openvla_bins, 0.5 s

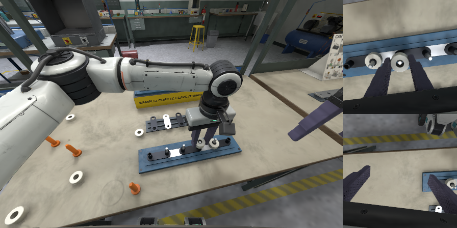R 390 54 295, 0 69 72, -100 0 0, 128. L 107 105 428, 0 69 72, -98 15 -14, 38. Base. Camera 449, 0 -69 -72

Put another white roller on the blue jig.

128 128 128 128 128 128 255 128 133 131 128 128 128 56 128 128 128
